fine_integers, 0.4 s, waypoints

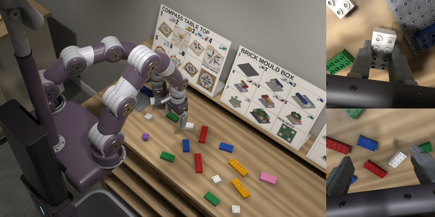R 424 -214 193, 0 0 -100, 18 98 0, 94. L 535 7 58, 0 -1 -100, 64 77 0, 31. Base. Camera -405 -883 1448, 49 44 -75, 69 -73 2
42353,-21406,19255,2833,31271,56,9400,53496,738,5809,10715,29469,-65,3050,0,0,0

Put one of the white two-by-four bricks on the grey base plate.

42387,-21323,19268,2832,31257,22,9400,52729,11280,6633,3441,31223,-49,13,-1,-2,-1
